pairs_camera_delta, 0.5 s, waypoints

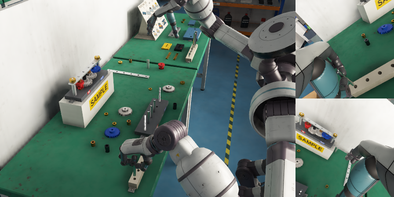R 76 -327 1428, 0 84 55, -93 -20 30, 119, tips 21 -13 152, 30 130 154, 6 130 155. L -54 253 1045, -10 82 57, 95 26 -20, 0, tips 24 -42 133, 28 -67 136, 9 -54 80. Base. Camera 877, 0 -84 -55

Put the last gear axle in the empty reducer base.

R: position x=+0 y=+0 z=+0 | L: position x=+5 y=-18 z=+18 rotation rx=-0.2 ry=+0.1 rz=+0.0 thumb thumb_x=+1 thumb_y=-6 thumb_z=-2 index index_x=+1 index_y=+5 index_z=-2 middle middle_x=+0 middle_y=-2 middle_z=-1 | base forward=+0 left=+0 turn_left=+0.0
